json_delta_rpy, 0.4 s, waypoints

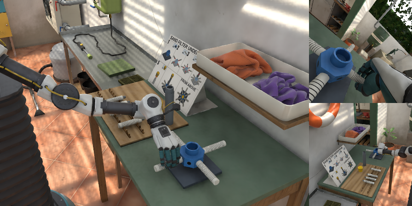R 418 -710 68, -8 -19 -98, -21 -96 20, 18, tips 14 29 124, 22 62 126, 3 62 125, -13 62 121, -28 58 109. Base. Camera -169 -1293 832, 56 64 -53, 75 -66 -1

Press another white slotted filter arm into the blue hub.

{"arm": {"position": {"x": -2.8, "y": 0.4, "z": 0.4}, "rotation": {"roll": -0.2, "pitch": -0.3, "yaw": 0.3}, "grip": 0.03, "thumb": {"thumb_x": 2.3, "thumb_y": 22.4, "thumb_z": -7.2}, "index": {"index_x": -0.7, "index_y": -12.6, "index_z": -4.2}, "middle": {"middle_x": 1.0, "middle_y": -5.4, "middle_z": -1.9}, "ring": {"ring_x": 0.8, "ring_y": -3.7, "ring_z": -0.6}, "little": {"little_x": 0.2, "little_y": 0.5, "little_z": 0.0}}, "base": {"forward": 0.1, "left": -0.1, "turn_left": 0.0}}
